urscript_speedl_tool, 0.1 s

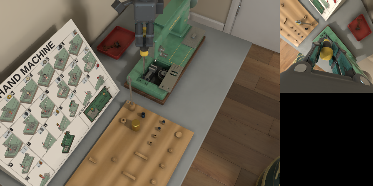R 8 604 622, 0 100 -1, 0 1 100, 27. Base. Camera 840, -1 82 57, 100 1 0

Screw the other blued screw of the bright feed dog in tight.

speedl(in_tool([0.000, 0.000, 0.000, 0.04, -0.03, -1.96]), a=5)
rq_move(255)
set_base([0.000, 0.000, 0.00])
